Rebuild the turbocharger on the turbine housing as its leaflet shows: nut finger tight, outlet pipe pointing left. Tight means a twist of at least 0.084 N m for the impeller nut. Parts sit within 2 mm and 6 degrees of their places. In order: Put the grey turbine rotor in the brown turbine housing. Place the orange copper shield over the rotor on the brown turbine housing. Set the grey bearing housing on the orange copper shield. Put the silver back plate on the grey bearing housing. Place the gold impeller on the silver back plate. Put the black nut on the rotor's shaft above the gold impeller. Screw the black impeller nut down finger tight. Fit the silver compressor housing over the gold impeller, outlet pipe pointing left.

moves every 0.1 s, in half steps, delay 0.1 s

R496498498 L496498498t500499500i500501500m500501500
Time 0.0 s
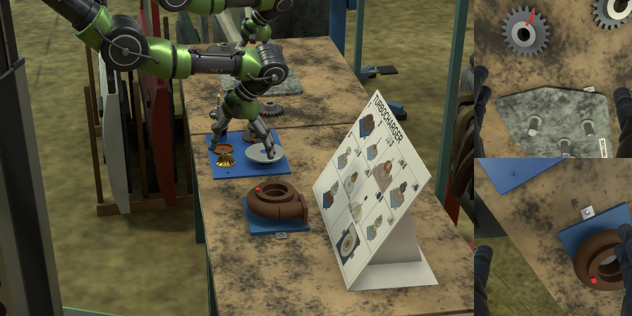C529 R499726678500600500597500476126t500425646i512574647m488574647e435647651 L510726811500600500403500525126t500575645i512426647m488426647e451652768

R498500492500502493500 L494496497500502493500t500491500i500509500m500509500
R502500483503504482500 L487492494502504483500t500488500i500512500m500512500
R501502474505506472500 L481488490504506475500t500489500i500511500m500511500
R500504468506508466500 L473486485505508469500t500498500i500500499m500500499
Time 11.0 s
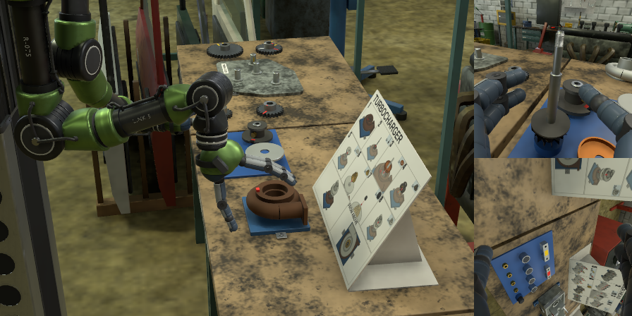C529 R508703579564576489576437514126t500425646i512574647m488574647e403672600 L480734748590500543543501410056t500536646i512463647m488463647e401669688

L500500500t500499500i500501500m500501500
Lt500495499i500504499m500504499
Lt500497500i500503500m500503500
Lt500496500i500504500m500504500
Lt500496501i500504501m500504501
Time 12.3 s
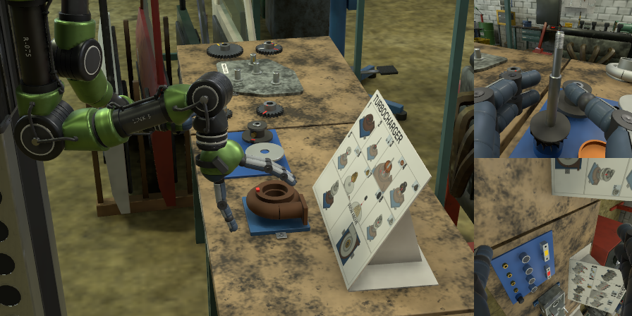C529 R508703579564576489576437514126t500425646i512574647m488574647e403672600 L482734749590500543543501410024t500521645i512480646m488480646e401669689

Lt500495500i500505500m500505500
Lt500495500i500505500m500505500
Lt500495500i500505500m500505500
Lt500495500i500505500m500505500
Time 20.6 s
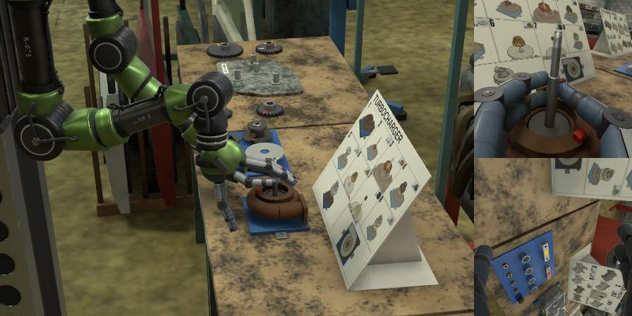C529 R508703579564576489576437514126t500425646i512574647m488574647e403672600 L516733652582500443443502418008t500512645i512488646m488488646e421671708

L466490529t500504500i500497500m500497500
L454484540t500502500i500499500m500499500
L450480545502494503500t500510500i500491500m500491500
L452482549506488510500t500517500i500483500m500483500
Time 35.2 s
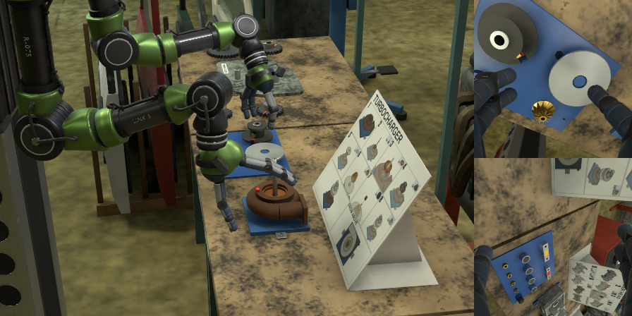C529 R508703579564576490576437514126t500425646i512574647m488574647e403672600 L511731731501600497556497417075t500546645i512454646m488454647e421671714

L491520577
L493514552
L494506526503498501500
L497502511
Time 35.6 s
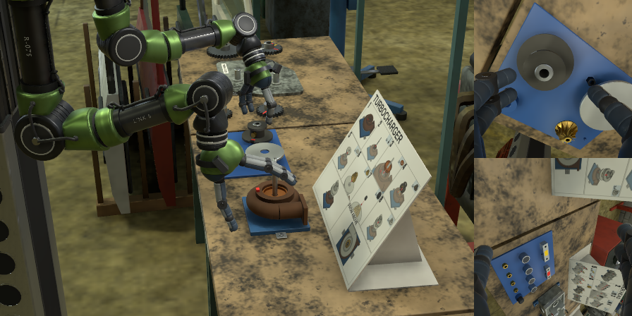C529 R508703579564576489576437514126t500425646i512574647m488574647e403672600 L510735745500600499559499419075t500546645i512454646m488454647e424671718

hold
hold
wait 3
L499498498
hold
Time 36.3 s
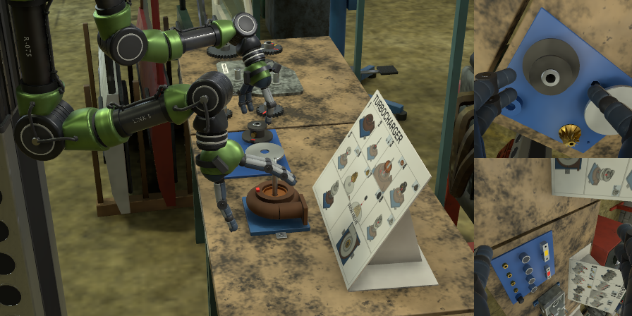C529 R508703579564576489576437514126t500425646i512574647m488574647e403672600 L509735747500600500559500420075t500546645i512454646m488454647e425670718

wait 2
L497506499
L497516499
L496532500
L494544501
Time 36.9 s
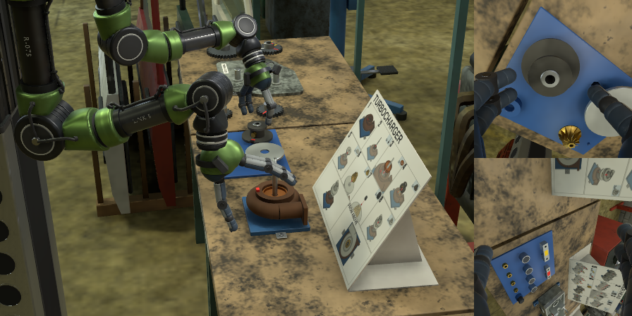C529 R508703579564576489576437514126t500425646i512574647m488574647e403672600 L509737747500600500559500420075t500546645i512454646m488454647e425670718

L495552503
L497550502
L496540500
L497528499
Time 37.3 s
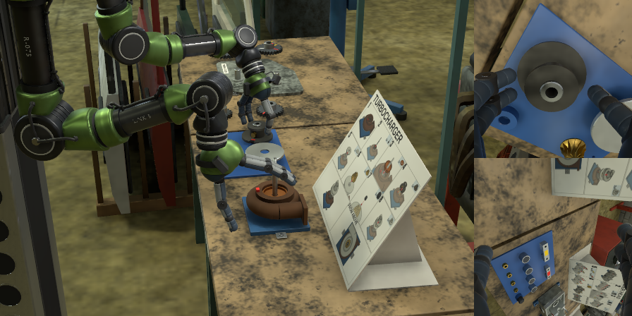C529 R508703579564576489576437514126t500425646i512574647m488574647e403672600 L509744747500600500559500420075t500546645i512454646m488454647e426670719

L497516499
L497506499
hold
Lt500496500i500505500m500504500
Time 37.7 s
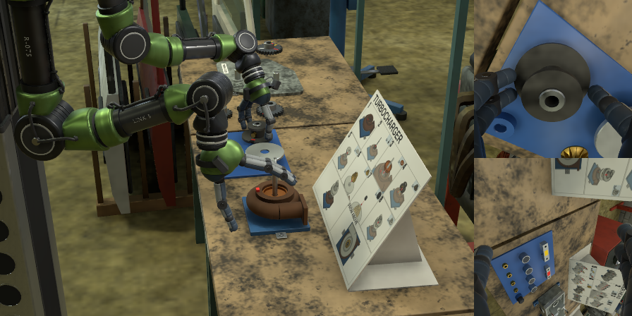C529 R508703579564576489576437514126t500425646i512574647m488574647e403672600 L509747747500600500559500420075t500546645i512454646m488454647e426670720

Lt500495500m500505500
Lt500495500i500506500m500505500
Lt500495500i500505500m500505500
Lt500495500i500505500m500505500
Lt500495500i500505500m500505500
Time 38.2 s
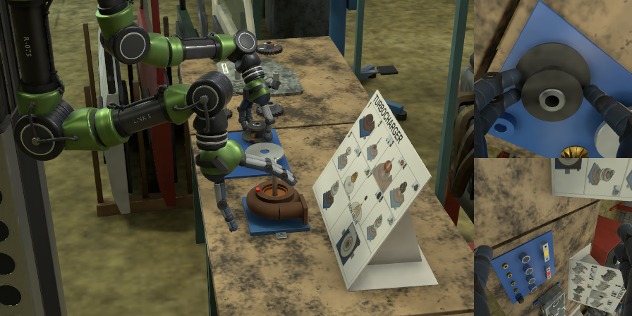C529 R508703579564576489576437514126t500425646i512574647m488574647e403672600 L509747747500600500559500420064t500541645i512460646m488459647e426670719

Lt500495500i500505500m500505500
Lt500495500i500505500m500505500
Lt500495500i500505500m500505500
Lt500495500i500505500m500505500
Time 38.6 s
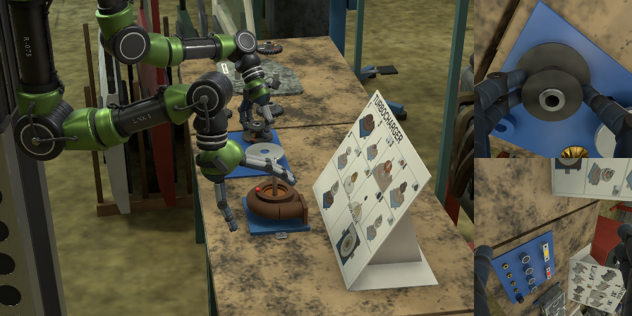C529 R508703579564576489576437514126t500425646i512574647m488574647e403672600 L509747747500600500559500420052t500535645i512466646m488465647e426670719

Lt500495500i500504500m500505500
Lt500495500i500505500m500505500
Lt500495500i500504500m500505500
Lt500501500i500504500m500505500
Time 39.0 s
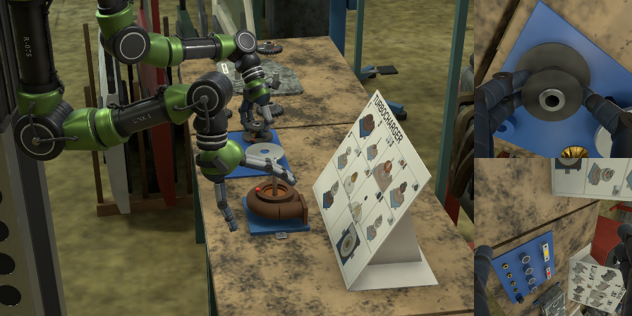C529 R508703579564576489576437514126t500425646i512574647m488574647e403672600 L509747747500600500559500420041t500529645i512471646m488470647e426670719

Lt500501500i500504500m500505500
Li500499500m500505500
Lt500499500i500499500m500501500
Lt500487497i500509498m500508498
L499498498500498500500t500476491i500518495m500517494
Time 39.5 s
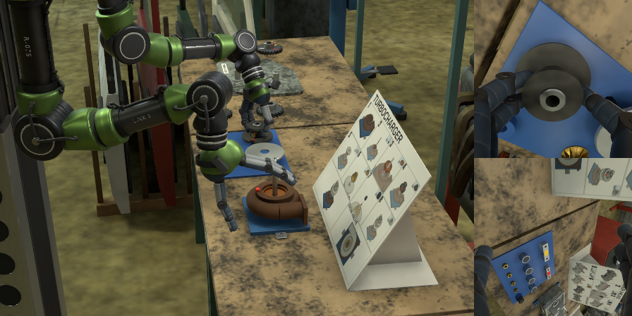C529 R508703579564576489576437514126t500425646i512574647m488574647e403672600 L509747747500600500559500420038t500530646i512473646m488475647e426670719

Lt500480493i500515496m500515495
L497498499500500500500t500482494i500516496m500516495
Lt500482494i500517495m500518494
hold
hold
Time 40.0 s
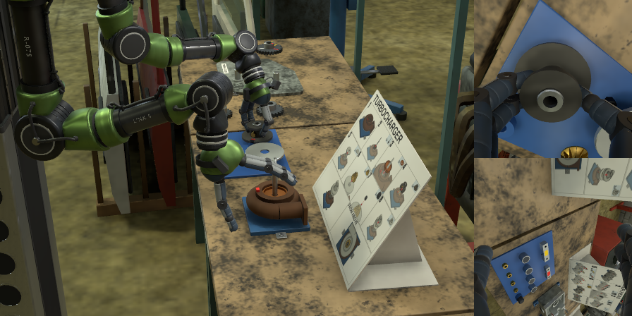C529 R508703579564576489576437514126t500425646i512574647m488574647e403672600 L509747747499600501560501420032t500525644i512475646m488476646e426670719

L497486499
L498472497
L501452486499504498500t500480493i500519494m500519493
L503434468499512498500t500477491i500521493m500521492
L506424434502522499500t500475490i500523492m500524491
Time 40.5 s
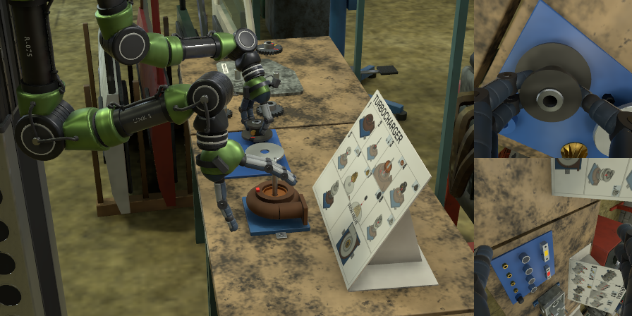C529 R508703579564576489576437514126t500425646i512574647m488574647e402672600 L509745747499600500559501419032t500525644i512475646m488476646e425670719

L507426404503532501500t500473489i500524491m500525490
L507432380503540501500
L506436370501544502500
L509438368501544502500
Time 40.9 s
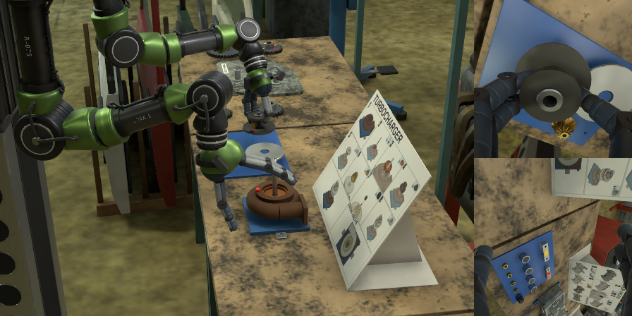C529 R508703579564576489576437514126t500425646i512574647m488574647e402672600 L510734734500600502547502412032t500524644i512475646m488477646e423671715

L511438367501544502500
L511440367503544501500
L508440366502544499500
L509440368502544499500
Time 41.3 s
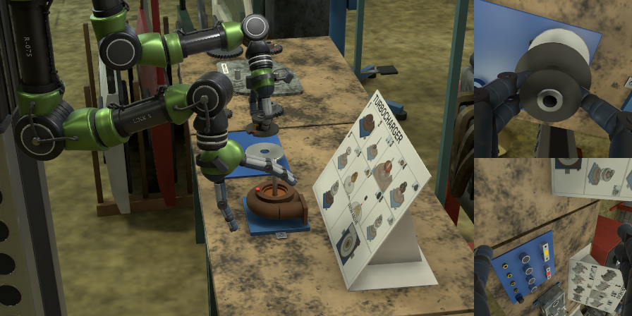C529 R508703579564576489576437514126t500425646i512574647m488574647e402672600 L512725713499600503524503403032t500524644i512475646m488477646e423671712

L507438369500544500500
L508438370500546500500
L508438370500546500500
L509438372502544499500
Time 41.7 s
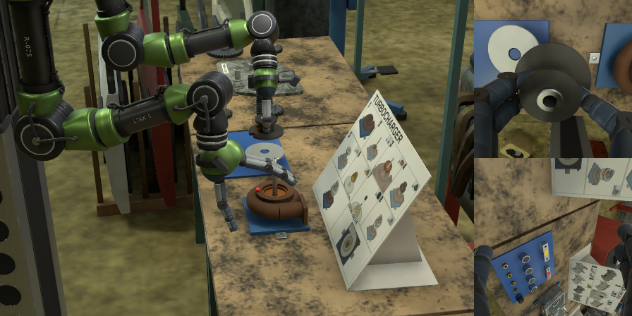C529 R508703579564576489576437514126t500425646i512574647m488574647e402672600 L513717692500600505499505400032t500524644i512475646m488477646e428670709

L508442373502542499500
L506452374502538499500
L508464378500534500500
L506478386500526500500
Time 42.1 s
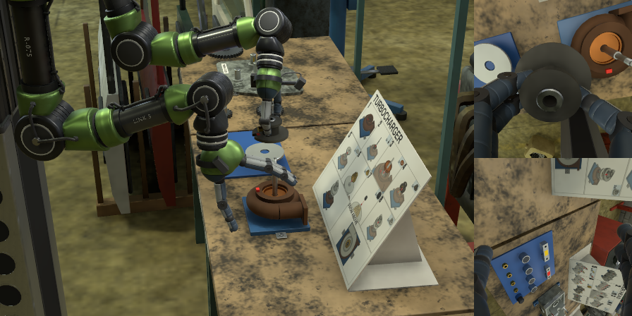C529 R508703579564576489576437514126t500425646i512574647m488574647e402672600 L515708672502600506476506403031t500524644i512475646m488477646e435668704

L505490398500520500500
L503496422500514500500
L503498445499510498500
L501498469
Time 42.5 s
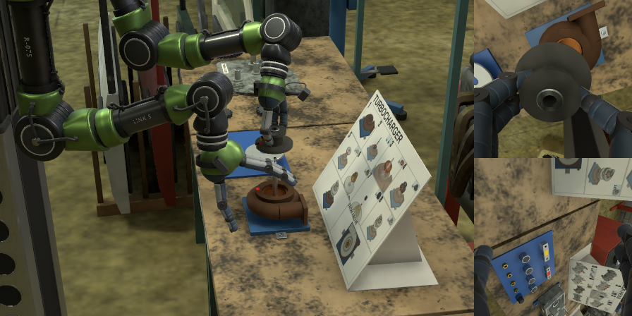C529 R508703579564576489576437514126t500425646i512574647m488574647e402672600 L516707655502600506463507407031t500524644i512475646m488477646e442666698

hold
hold
hold
hold
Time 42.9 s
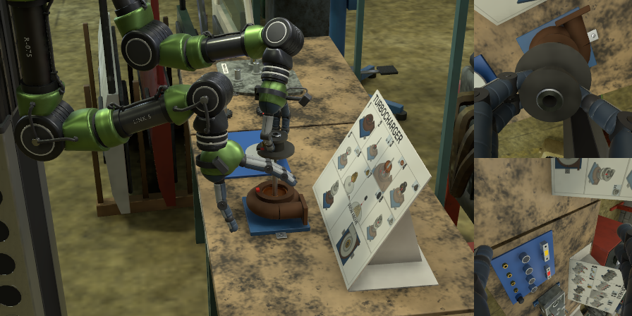C529 R508703579564576490576437514126t500425646i512574647m488574647e402672600 L517707651503600506461507408031t500524644i512475646m488477646e443665696

Lt500474490i500525491
L497494502
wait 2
L497496502
L497500502
L496506500
L496510500
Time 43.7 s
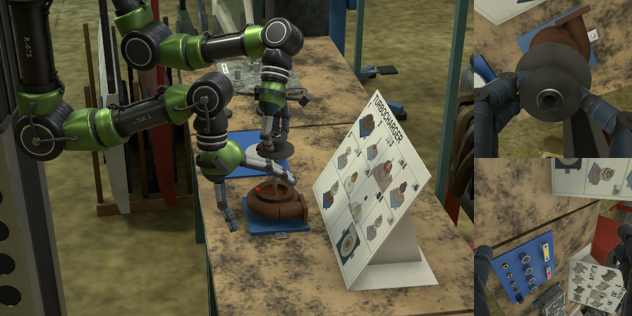C529 R508703579564576489576437514126t500425646i512574647m488574647e402672600 L517708651503600506461506408031t500525644i512475646m488477646e443665697

L497518499
L497524499
L496536500
L496546500
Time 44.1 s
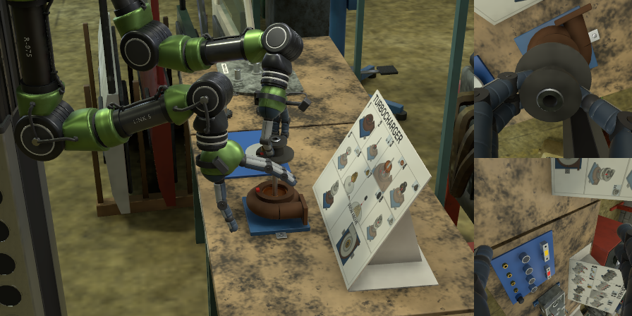C529 R508703579564576489576437514126t500425646i512574647m488574647e402672600 L517711651503600506461506408031t500525644i512475646m488477646e442665697

L494554501
L495558503
L497558502
L498556501497500499500
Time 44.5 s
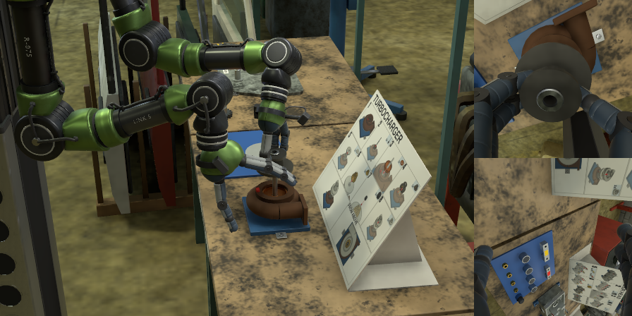C529 R508703579564576489576437514126t500425646i512574647m488574647e402672600 L516720651503600506461507408031t500525644i512475646m488477646e442666697

L497550499
L497544499
L497534499
L497524502
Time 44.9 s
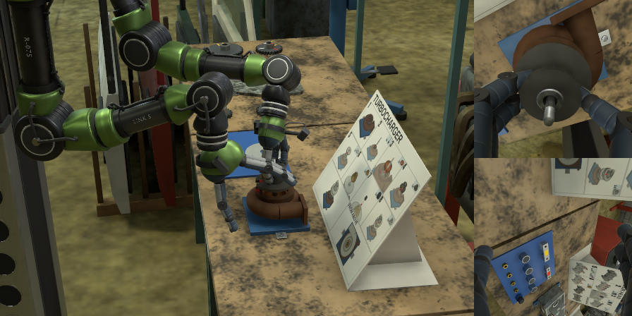C529 R508703579564576489576437514126t500425646i512574647m488574647e402672600 L516729651503600505461506408031t500525644i512475646m488477646e442666697

L497514502
L497508502
hold
hold
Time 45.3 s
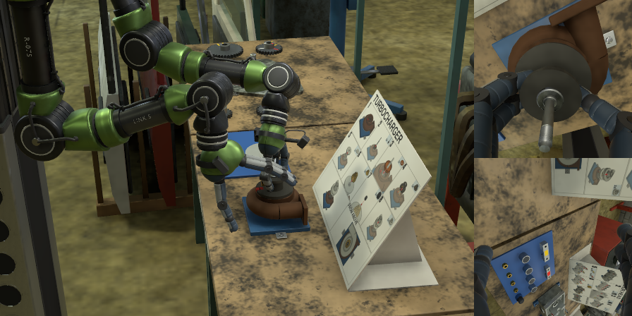C529 R508703579564576489576437514126t500425646i512574647m488574647e402672600 L516733651503600505461506408031t500525644i512475646m488477646e442665697

Lt500475491i500525490
hold
hold
L498494501
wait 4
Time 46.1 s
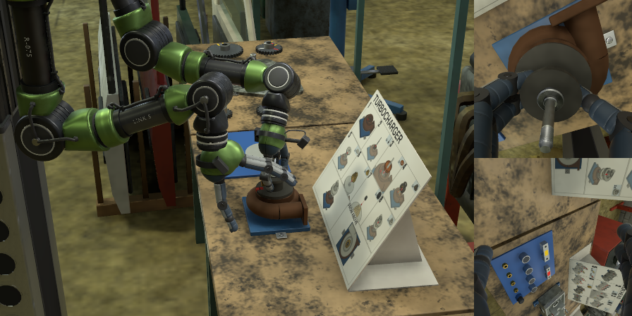C529 R508703579564576489576437514126t500425646i512574647m488574647e402672600 L516733651503600505461505408032t500525644i512475646m488477646e442665697

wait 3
L497500502t500482494i500518494m500518494
L497504502t500495499i500505499m500505499
Lt500501500i500499500m500499500
L496500500
L497488502t500501500i500499500m500499500
L497468502t500502500i500498500m500498500
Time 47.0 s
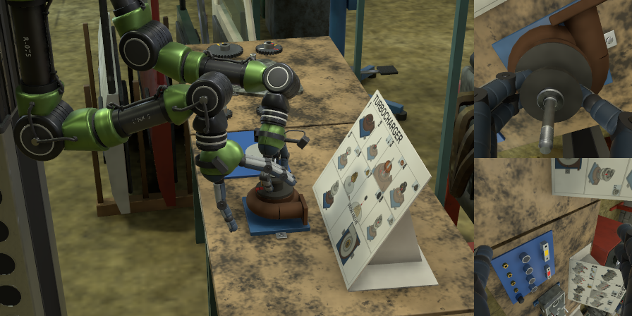C529 R508703579564576489576437514126t500425646i512574647m488574647e402672600 L516734651503600505461506408036t500527645i512473646m488475646e442665697

L499436505t500509500i500492500m500489500
L498408508t500520500i500482499m500478499
L499390514500498500500t500528499i500473498m500469498
L496400525500496500500t500530499i500472499m500471499
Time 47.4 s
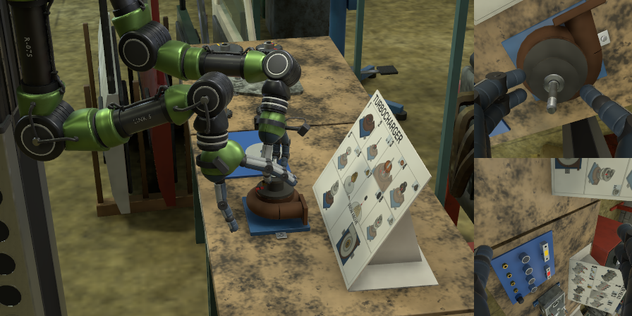C529 R508703579564576490576437514126t500425646i512574647m488574647e402672600 L516724652503600504461505408064t500542645i512460646m488460647e441666697

L497436550501486502500t500522500i500478500m500478500
L497478578499476503500i500488500
L496518604499468503500
L496540620498462501500
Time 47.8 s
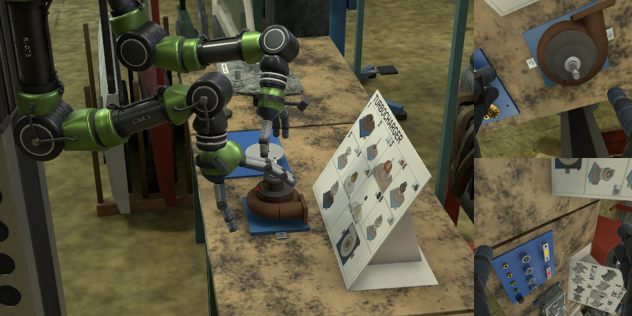C529 R508703578564576490576437514126t500425646i512574647m488574647e402672600 L516714660502600505469505405118t500568645i512434646m488433646e439667700

L493552629498460501500t500499500
L493556631497458499500
L490558631497458499500
L487560630497458499500
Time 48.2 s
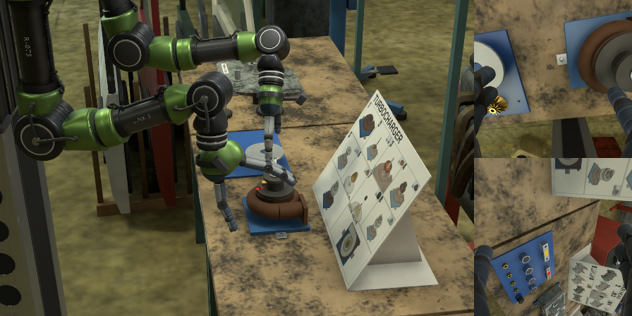C529 R508703579564576490576437514126t500425646i512574647m488574647e402672600 L515722680501600503490503400118t500568645i512433646m488433646e432669706

L487558630498458501500
L489556629498460501500
L490552619500462500500
L490546607499466498500
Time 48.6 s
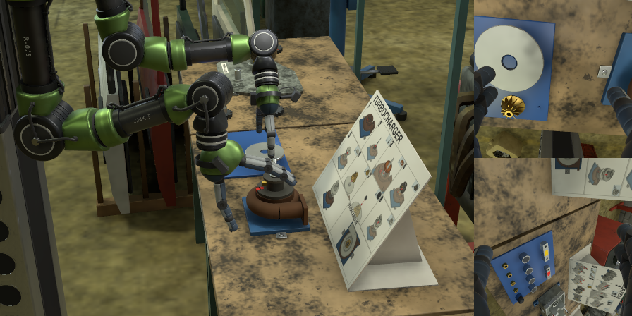C529 R508703579564576490576437514126t500425646i512574647m488574647e402672600 L514732701499600501513501401117t500568645i512433646m488433646e427670711

L491536581499474498500
L494524557499482498500
L495512531
hold
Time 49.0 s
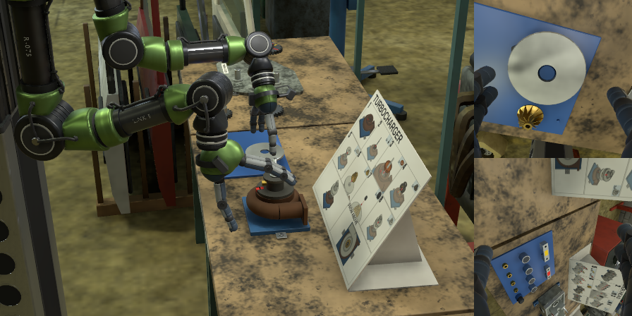C529 R508703579564576489576437514126t500425646i512574647m488574647e403672600 L513738714500600500527500404117t500568645i512433646m488433646e425671713

L498500504502498499500
hold
hold
hold
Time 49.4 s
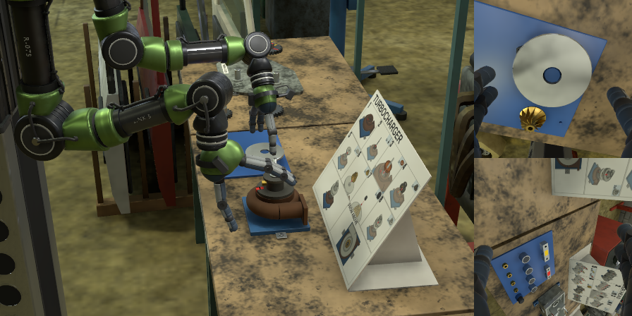C529 R508703579564576489576437514126t500425646i512574647m488574647e403672600 L513738715500600500529500404117t500568645i512433646m488433646e425671713

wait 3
L499498498
hold
hold
L498508501
L498520501
L498536501
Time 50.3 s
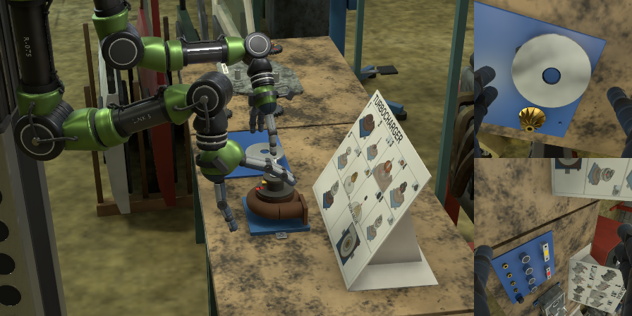C529 R508703579564576489576437514126t500425646i512574647m488574647e403672600 L513739714500600500529500404117t500568645i512433646m488433646e425671713

L498546501
L497544502
L497534502
L497520502500500500500
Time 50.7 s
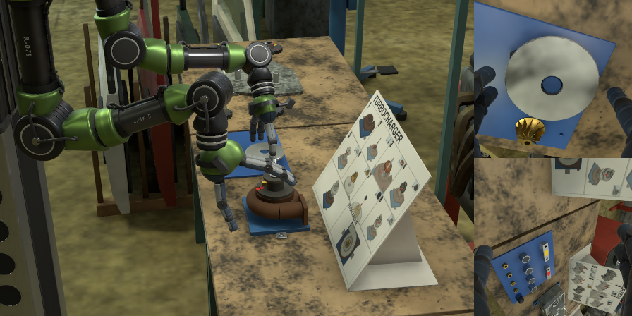C529 R508703579564576489576437514126t500425646i512574647m488574647e403672600 L513745715500600500529500404117t500568645i512433646m488433646e426671713

hold
hold
Lt500495500i500505500m500505500
Lt500494500i500506500
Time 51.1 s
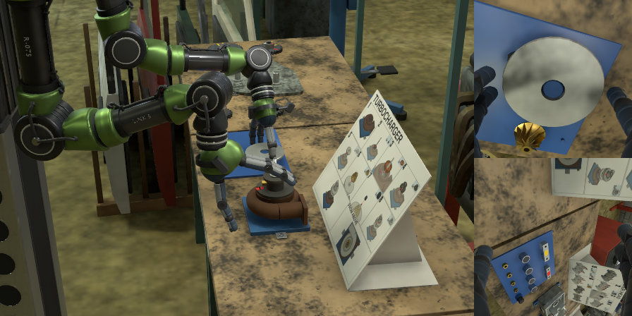C529 R508703579564576489576437514126t500425646i512574647m488574647e403672600 L513747715500600500529500404117t500567645i512433646m488433646e426670714

Lt500494500i500506500m500505500
Lt500494500i500506500m500505500
Lt500494500i500506500m500505500
Lt500497500i500506500m500505500
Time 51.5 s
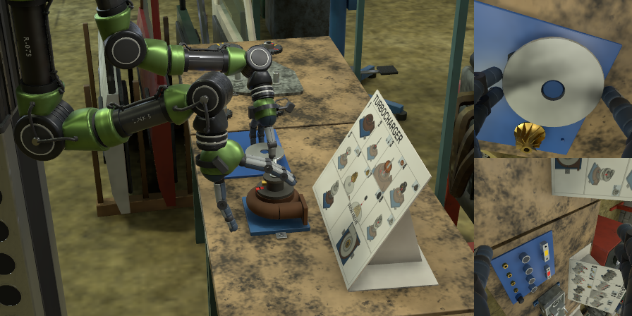C529 R508703579564576489576437514126t500425646i512574647m488574647e402672600 L513747715500600500529500404102t500560645i512441646m488440646e426670714

Lt500501500i500501500m500505500
Lt500496501i500503501m500502501
Lt500489501i500507501m500505501
Lt500484501i500511501m500508501
Lt500483501i500513501m500511501
Lm500512501
L498498501500498500500i500514501
hold
L498498501500500500500
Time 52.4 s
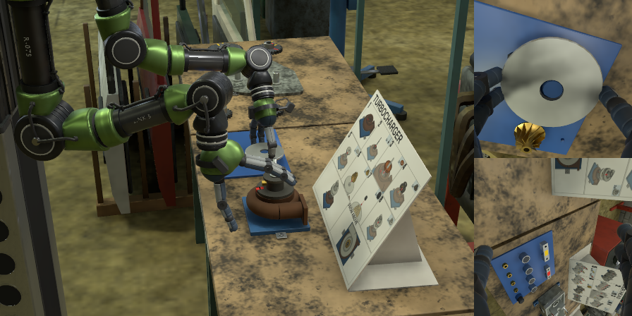C529 R508703579564576489576437514126t500425646i512574647m488574647e403672600 L513747715500600500529500404097t500557645i512443646m488443647e426670714

hold
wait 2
L498486501
L499474498
L500452488
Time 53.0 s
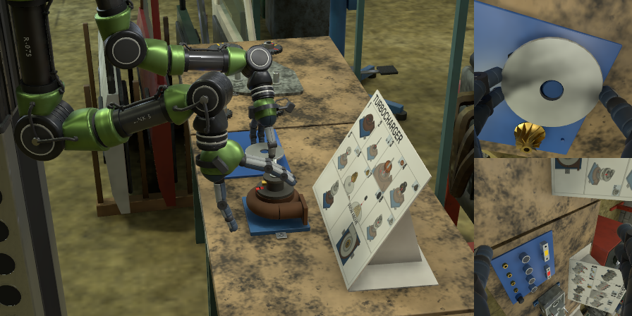C529 R508703579564576489576437514126t500425646i512574647m488574647e402672600 L513747715500600500529500404097t500557645i512443646m488443647e426670714

L501438474
L500426444
L500424417
L502424395
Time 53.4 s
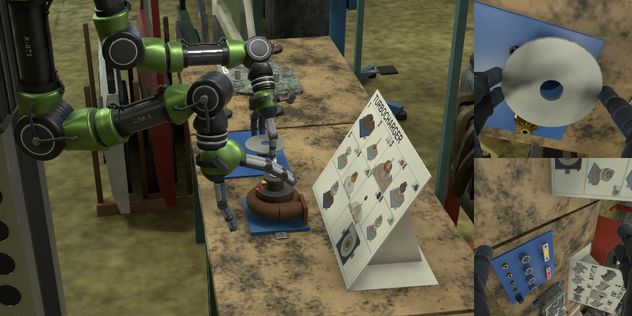C529 R508703579564576489576437514126t500425646i512574647m488574647e402672600 L514739712500600501529501404097t500557645i512443646m488443647e425671713

L503426385
L504426382
L503426381
L505426381
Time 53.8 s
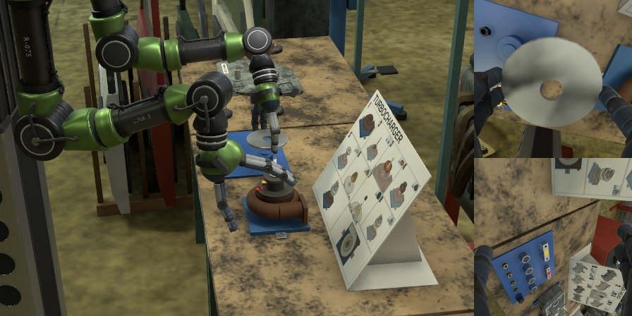C529 R508703579564576489576437514126t500425646i512574647m488574647e403672600 L514727694500600501529501404097t500557645i512443646m488443647e423671710

L506428383
L507438385
L506452386
L504468387
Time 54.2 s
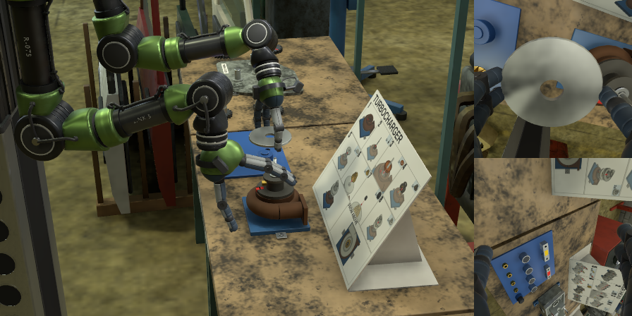C529 R508703579564576489576437514126t500425646i512574647m488574647e403672600 L516716676500600501529501404097t500557645i512443646m488443647e426671707

L502482392
L502500404
L502514420
L502532448
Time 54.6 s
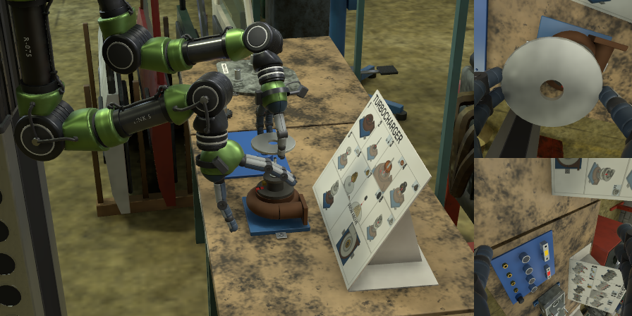C529 R508703579564576489576437514126t500425646i512574647m488574647e402672600 L517712658500600501529501404097t500557645i512443646m488443647e431669703

L502546471
L498552489
L496548498
L496534500
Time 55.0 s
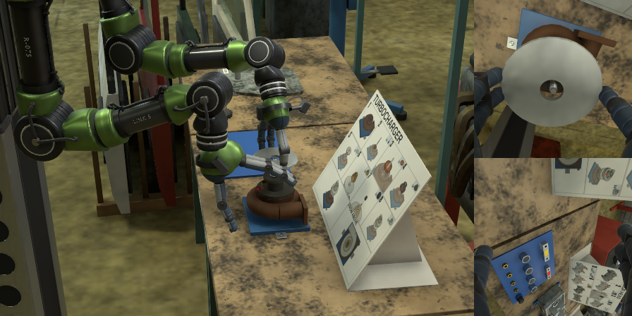C529 R508703579564576490576437514126t500425646i512574647m488574647e402672600 L517719651499600501529501404097t500557645i512443646m488443647e433669701

L497522502
hold
hold
L498500501
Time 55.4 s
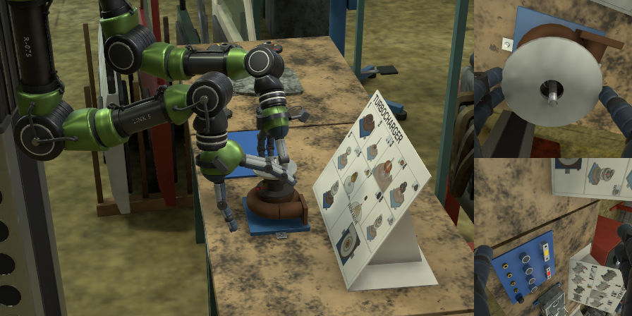C529 R508703579564576489576437514126t500425646i512574647m488574647e402672600 L517724651500600500529501404097t500557645i512443646m488443647e432669701

hold
hold
L498502501
L497506499
L497510499
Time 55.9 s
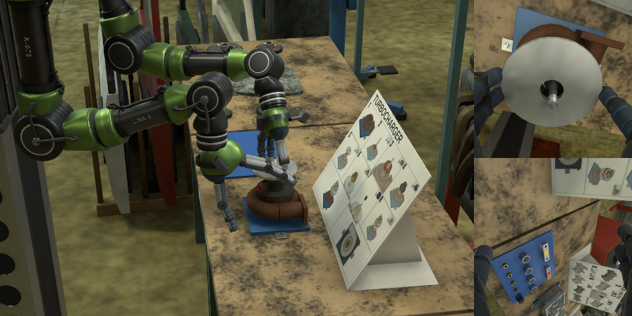C529 R508703579564576489576437514126t500425646i512574647m488574647e402672600 L517724651500600500529500404097t500557645i512443646m488443647e432669701

L499514498
L500516500
L500516500
L498512501
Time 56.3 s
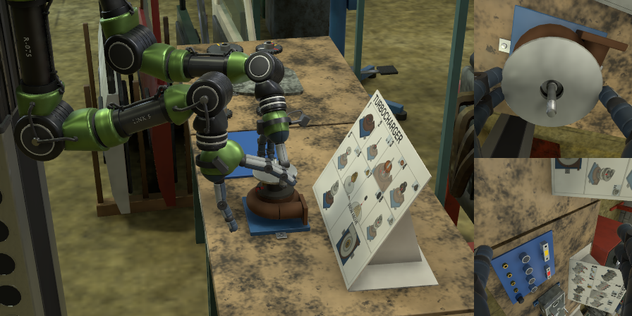C529 R508703579564576489576437514126t500425646i512574647m488574647e402672600 L517727651500600500529501404097t500557645i512443646m488443647e432669701

L498508501
hold
hold
hold
